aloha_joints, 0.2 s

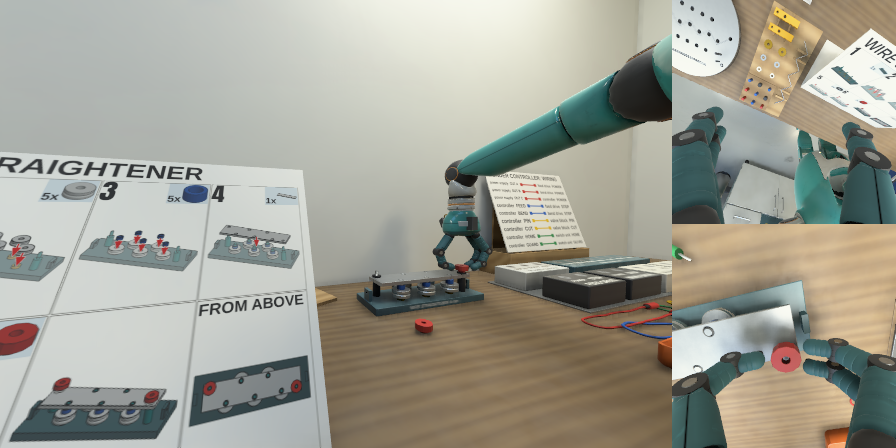R joints 85 103 -92 71 112 -76 106, 384 -655 68, -1 -1 -100, -54 -84 1, 37, tips 0 -28 130, 12 26 131, -12 27 131. L joints 131 69 -84 71 -65 114 -55, 488 283 377, 0 0 -100, 0 -100 0, 126, tips 0 75 145, 12 -74 147, -12 -74 147. Torso joints 465. Base. Head -41 2. Camera 175 -60 202, 75 -66 -4, -66 -75 0
[2.288, 1.198, -1.463, 1.235, -1.131, 1.994, -0.966, 1.00, 0.000, 0.075, 0.145, 0.012, -0.074, 0.147, -0.012, -0.074, 0.147, 1.478, 1.795, -1.605, 1.240, 1.948, -1.325, 1.852, 0.29, 0.000, -0.028, 0.130, 0.012, 0.026, 0.131, -0.012, 0.027, 0.131, 0.465, 0.000, 0.000, 0.000, -0.721, 0.037]

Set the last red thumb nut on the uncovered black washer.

[2.288, 1.199, -1.463, 1.235, -1.131, 1.994, -0.966, 1.00, 0.000, 0.075, 0.145, 0.012, -0.074, 0.147, -0.012, -0.074, 0.147, 1.515, 1.818, -1.568, 1.256, 1.922, -1.392, 1.828, 0.29, 0.000, -0.027, 0.130, 0.012, 0.027, 0.131, -0.012, 0.026, 0.131, 0.465, 0.000, 0.000, 0.000, -0.720, 0.037]
